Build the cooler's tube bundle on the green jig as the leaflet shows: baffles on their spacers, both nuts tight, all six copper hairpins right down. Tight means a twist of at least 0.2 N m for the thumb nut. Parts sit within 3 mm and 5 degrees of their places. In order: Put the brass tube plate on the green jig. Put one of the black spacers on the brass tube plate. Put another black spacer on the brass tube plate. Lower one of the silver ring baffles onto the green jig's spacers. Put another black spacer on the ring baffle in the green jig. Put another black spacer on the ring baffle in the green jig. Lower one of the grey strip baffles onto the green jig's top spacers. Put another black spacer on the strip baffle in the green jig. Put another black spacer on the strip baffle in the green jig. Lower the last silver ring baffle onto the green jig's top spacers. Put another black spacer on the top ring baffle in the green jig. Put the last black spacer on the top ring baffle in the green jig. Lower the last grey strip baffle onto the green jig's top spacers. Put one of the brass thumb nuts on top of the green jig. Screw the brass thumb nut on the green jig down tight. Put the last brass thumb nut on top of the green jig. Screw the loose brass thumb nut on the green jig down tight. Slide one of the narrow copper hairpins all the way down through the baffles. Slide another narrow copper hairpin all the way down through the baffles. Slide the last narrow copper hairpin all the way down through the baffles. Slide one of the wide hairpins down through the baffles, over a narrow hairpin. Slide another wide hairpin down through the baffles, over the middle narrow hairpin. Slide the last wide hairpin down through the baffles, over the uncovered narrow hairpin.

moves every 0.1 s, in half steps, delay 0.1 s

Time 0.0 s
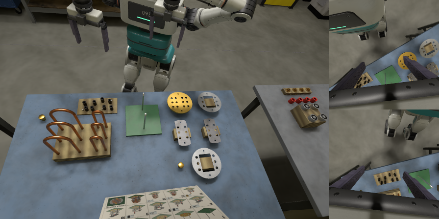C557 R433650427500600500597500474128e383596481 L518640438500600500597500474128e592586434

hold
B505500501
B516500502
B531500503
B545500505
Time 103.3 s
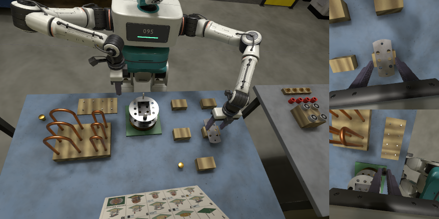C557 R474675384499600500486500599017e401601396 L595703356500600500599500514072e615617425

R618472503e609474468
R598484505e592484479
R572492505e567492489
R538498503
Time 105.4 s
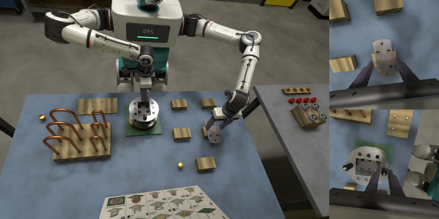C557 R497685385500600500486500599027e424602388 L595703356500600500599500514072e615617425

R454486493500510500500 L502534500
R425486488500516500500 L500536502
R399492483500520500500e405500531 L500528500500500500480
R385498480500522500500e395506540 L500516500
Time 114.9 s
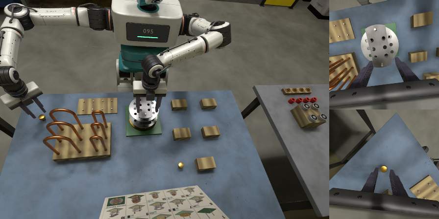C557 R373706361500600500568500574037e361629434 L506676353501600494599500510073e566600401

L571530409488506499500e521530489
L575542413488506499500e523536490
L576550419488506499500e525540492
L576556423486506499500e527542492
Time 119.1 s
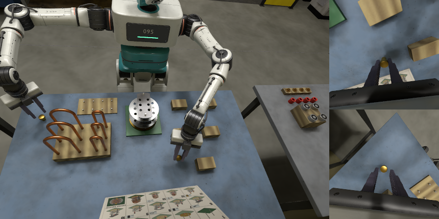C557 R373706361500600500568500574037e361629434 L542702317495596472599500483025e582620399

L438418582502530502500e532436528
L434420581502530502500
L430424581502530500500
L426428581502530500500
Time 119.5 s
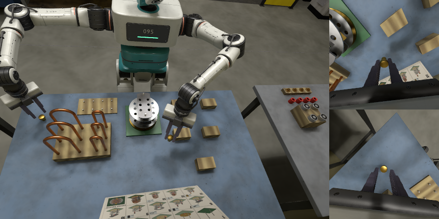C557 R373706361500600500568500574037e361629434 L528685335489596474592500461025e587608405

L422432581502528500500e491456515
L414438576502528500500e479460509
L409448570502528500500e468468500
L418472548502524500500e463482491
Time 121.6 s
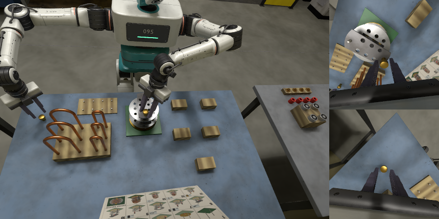C557 R373706361500600500568500574037e361629434 L501677355482596479577500437036e579601404

hold
hold
L500496498504464498500
L502496498506428496500e454466503
L502496500512416495500
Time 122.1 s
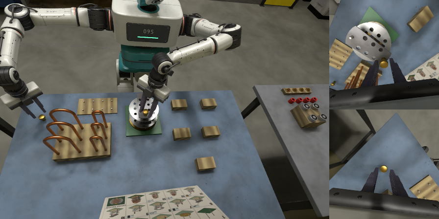C557 R373706361499600500568500574037e361629434 L501676354489597477591501459036e574598404

L502498502518414495500
L502502502522414498500e442496492
L500502502524414502500
L500500502520414505500
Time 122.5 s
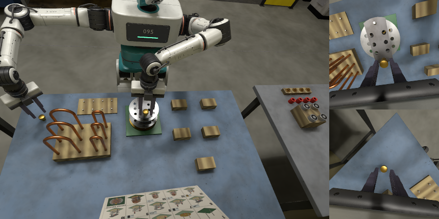C557 R373706361499600500568500574037e361629434 L502676355502600491597500523036e562597403

L500500502516416507500e480502497
L500500500510416507500
L500500500504414504500
L500500500502414502500e491486507
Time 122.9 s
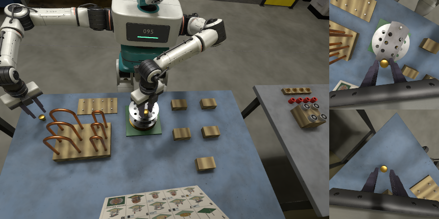C557 R373706361500600500568500574037e361629434 L502676355500600500563500577036e559596402

L500500500500414500500
L500500500500414500500
L500500500500422500477e487484509
L500498498500452500500
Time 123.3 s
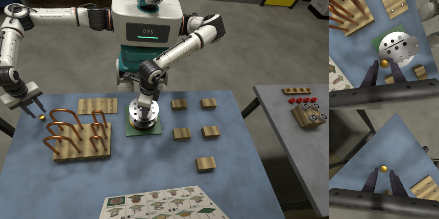C557 R373706361500600500568500574037e361629434 L502676355500600500505500600036e556593404

L500500500500482500500
hold
hold
hold
hold
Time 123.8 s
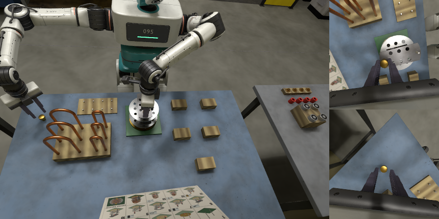C557 R373706361500600500568500574037e361629434 L502676355500600500497500600025e556592405

hold
L500500498498550500500
L500502498498600500500e517518491
L500502498500616502500
L500502498500616502500e517520489
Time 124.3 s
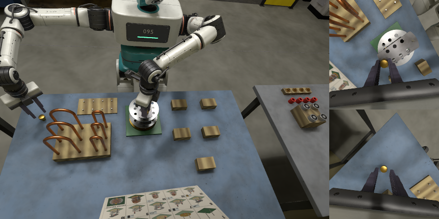C557 R373706361500600500568500574037e361629434 L502676355500600500553500585025e558596403

L500502498500618500500
L500502498500618500500
L500502498500618502500e513520491
L500502498500618502500
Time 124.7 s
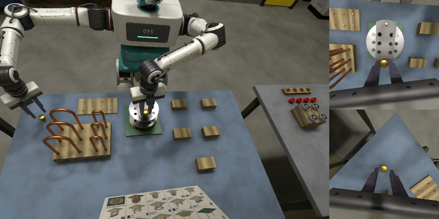C557 R373706361500600500568500574037e361629434 L502676355500600500599500512025e561600401

L500502498500618502500
L500502498500616502500e508518495
L500502498500616500500
L500502498500618500500
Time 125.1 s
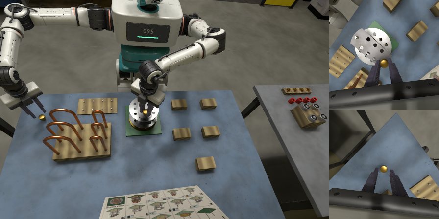C557 R373706361500600500568500574037e361629434 L502676355500600500572500431025e562605399

L500502498500618502500e508518495
L500502498500618500500
L500502498500618500500e502516494
L500502498500618500500
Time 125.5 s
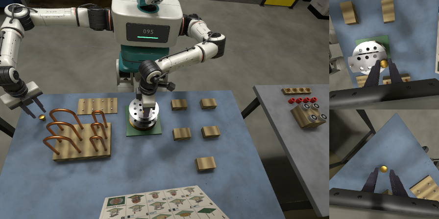C557 R373706361500600500568500574037e361629434 L502676355500600500491500400025e563609398

L500502498500616500500e504514496
L500502498500616500500
L500502498500618500500e504512498
L500502498500618500500
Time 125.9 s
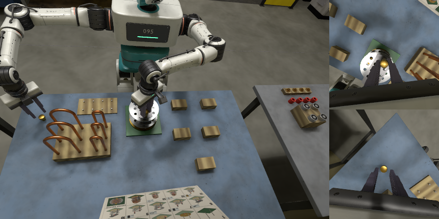C557 R373706361500600500568500574037e361629434 L501676355500600500417500444025e564612397

L500502498500618500500e504512498
L502502498500618500500
L500502498500618500500e502510498
L500502498500608500510
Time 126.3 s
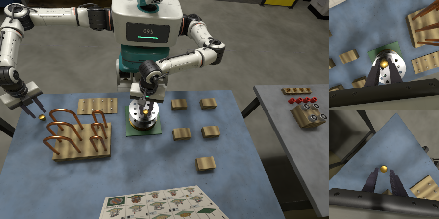C557 R373706361500600500568500574037e361629434 L501676355500600500404500529025e564614396

L500502498500568500500
L502502498500524500500
hold
L498500502500500500500
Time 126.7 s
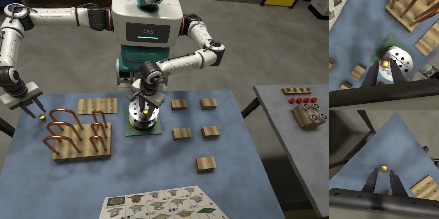C557 R373706361500600500568500574037e361629434 L502677355500600500418500557035e565616396

hold
hold
hold
L500500500500450500500
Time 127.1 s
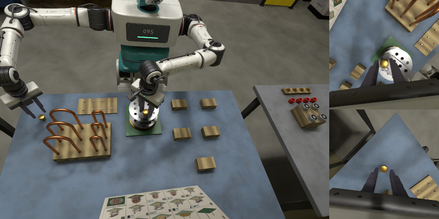C557 R373706361500600500568500574037e361629434 L502677355500600500418500557035e564616396

L500500500500400500500e500486504
L500500500500382500500
L500498500500382500500
L500500500500382500500e500486504
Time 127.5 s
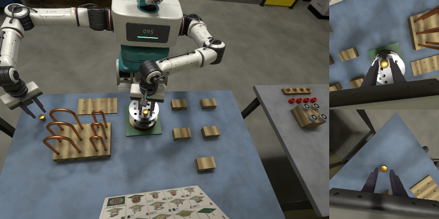C557 R373706361500600500568500574037e361629434 L501677355500600500402500479035e564614396

L500500500500382500500
L500498500500382500500e498484504
L500500500500382500500
L500500500500382500500e498484506
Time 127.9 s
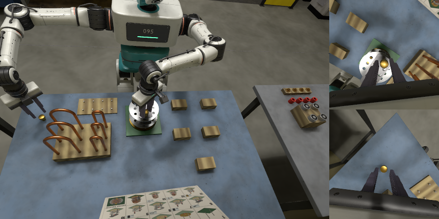C557 R373706361500600500568500574037e361629434 L502676355500600500455500411035e564610397

L500500500500382500500
L500500500500380500500e498484506
L500500500500380500500
L500500500502382500500e497482508
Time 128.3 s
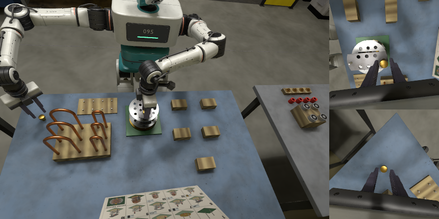C557 R373706361500600500568500574037e361629434 L502677355500600500542500409035e563607398

L500500500500382502500
L500498500500382500500e495480508
L500500500502382500500
L498500500500382500500e491480507
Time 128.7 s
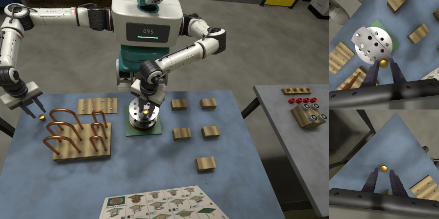C557 R373706361500600500568500574037e361629434 L502676355500600500597500476035e562603400

L500500500500382500500
L500498500500382500500e491476511
L500500500500382500500
L500500500500382500500e487478511
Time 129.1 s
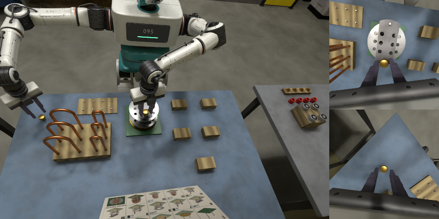C557 R373706361500600500568500574037e361629434 L502676355500600500579500561035e560598402

L500500500500382502500
L500500500500382502500e485476513
L500500500500390500479
L500500500500432500500
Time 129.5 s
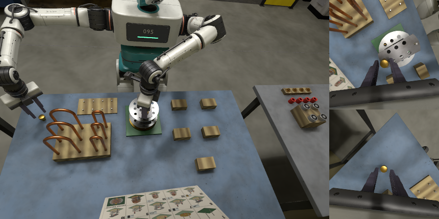C557 R373706361500600500568500574037e361629434 L502677355500600500504500600035e556593404

L500500500500476500500
hold
hold
hold
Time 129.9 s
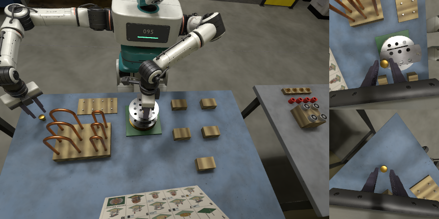C557 R373706361500600500568500574037e361629434 L502677355500600500494500600035e556593404

hold
hold
hold
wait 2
L500500498500550500500
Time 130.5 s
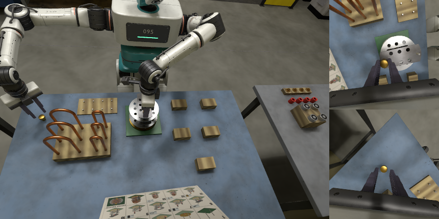C557 R373706361500600500568500574037e361629434 L502677355500600500494500600025e556593404

L500500498500600500500e515516491
L500500498500616500500
L500500498500618500500
L500500498500618500500e515522491
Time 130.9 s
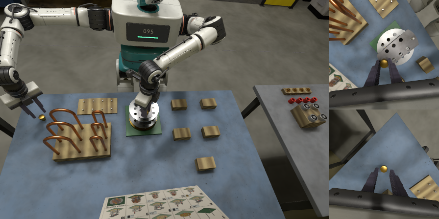C557 R373706361500600500568500574037e361629434 L502677355500600500560500580025e559598402

L500500498500618500500
L500500498500618500500e511520493
L500500498500618500500
L500500498500618500500e509518493
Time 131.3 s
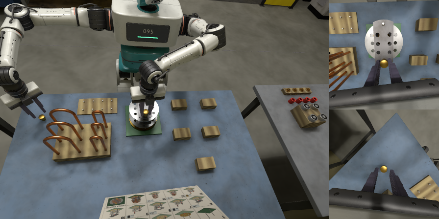C557 R373706361500600500568500574037e361629434 L502677355500600500600500504025e562602400

L500500498500618500500
L500500498500618500500e506518494
L500500498500618500500
L500500498500620500500e506516496
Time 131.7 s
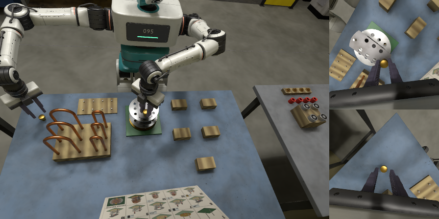C557 R373706361500600500568500574037e361629434 L502677355500600500566500424025e563606398

L500500498500620500500
L500500498500618500500e504514496
L500500498500618500500
L500500498500618500500
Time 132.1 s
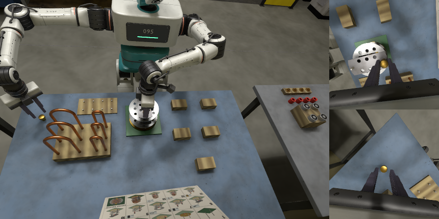C557 R373706361500600500568500574037e361629434 L502677355500600500482500402025e564610397

L500500498500618500500e504512498
L500500498500618500500
L500500498500618500500e502510498
L500500498500618500500
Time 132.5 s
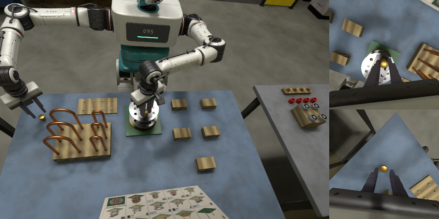C557 R373706361500600500568500574037e361629434 L501677355500600500412500453025e564613396

L500500498500620500500e502510498
L500500498500620500500
L500500498500610500510
L502500498500568500500
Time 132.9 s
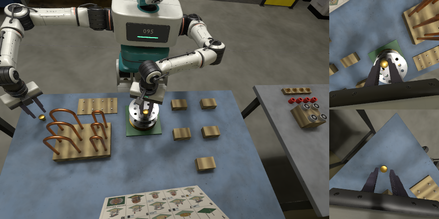C557 R373706361500600500568500574037e361629434 L501677355500600500408500539025e564616396

L502500498500524500500
hold
L500500500
hold
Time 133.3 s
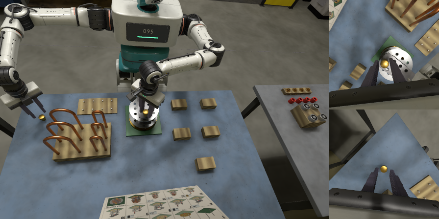C557 R373706361500600500568500574037e361629434 L502677355500600500418500557035e565616396

hold
hold
hold
hold
L500500500500450500500e502488504
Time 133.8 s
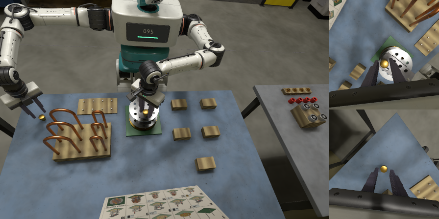C557 R373706361500600500568500574037e361629434 L502677355500600500417500556035e564616396

L500500500500402500500
L500500500500384500500
L500500500500382500500e500486504
L500500500500380500500
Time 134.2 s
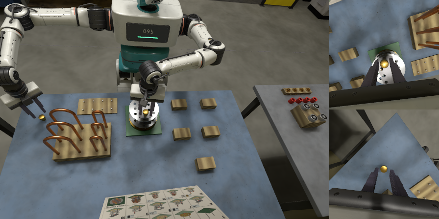C557 R373706361500600500568500574037e361629434 L502677355500600500402500479035e564613396

L500500500500382500500e498486504
L500500500500382500500
L500498500500382500500e498484504
L500500500500382500500
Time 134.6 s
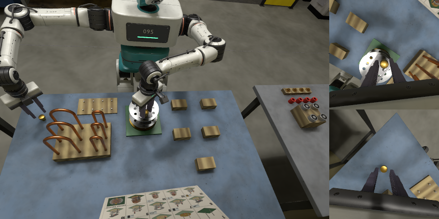C557 R373706361500600500568500574037e361629434 L502677355500600500455500411035e564610397

L500500500500382500500e498484506
L500500500500382500500
L498500500500380500500e496484506
L500500500500380500500
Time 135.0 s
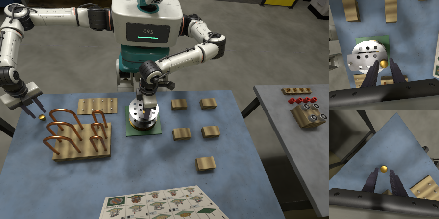C557 R373706361500600500568500574037e361629434 L502677355500600500542500409035e563607398

L500500500500382502500e496480506
L500500500500382502500
L500500500502382500500e493482508
L500500502502382500500
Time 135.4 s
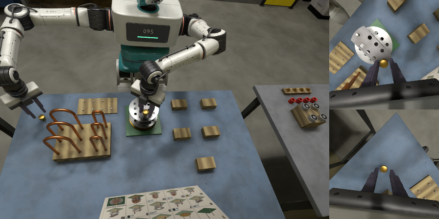C557 R373706361500600500568500574037e361629434 L502677355500600500597500476035e562603400

L500500500500382500500e491478509
L500500500500382500500
L500498500500382500500e489478509
L500500500500382500500
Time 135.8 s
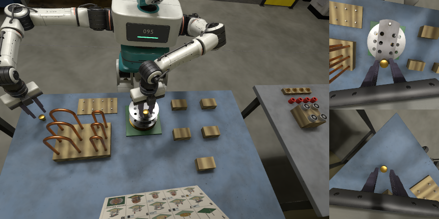C557 R373706361500600500568500574037e361629434 L502677355500600500579500561035e560599401

L500500500500382500500e487478511
L500500500500382502500
L500498500500390502479e485476513
L500500500500432500500
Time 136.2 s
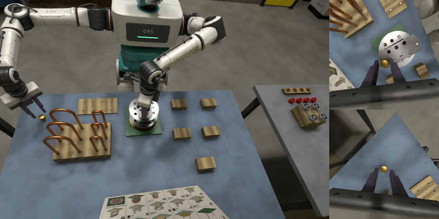C557 R373706361500600500568500574037e361629434 L502677355500600500504500600035e557594404

L498500500500476500500
L500500500
hold
hold
hold
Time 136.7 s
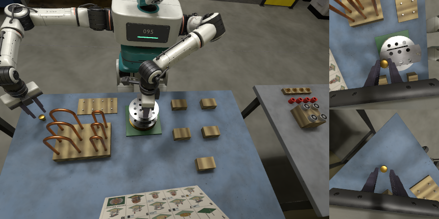C557 R373706361500600500568500574037e361629434 L501677355500600500494500600025e556593404

hold
L500500498500550500500
L500500498500600500500e515520489
L500500498500616500500
L500500498500618500500e515522489
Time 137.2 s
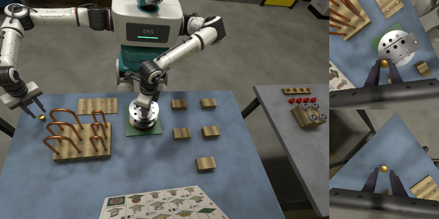C557 R373706361500600500568500574037e361629434 L501677355500600500550500587025e559597402

L500500498500618500500
L500500498500618500500e513520493
L500500498500620500500
L500500498500620500500e511520493
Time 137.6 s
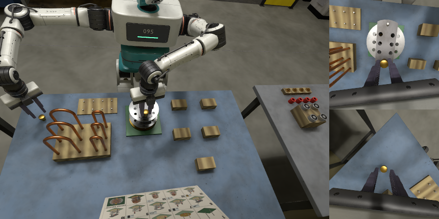C557 R373706361500600500568500574037e361629434 L502677355500600500599500515025e561601400

L500500498500618500500
L500500498500618500500e508518495
L500500498500618500500
L500500498500618500500e506518494
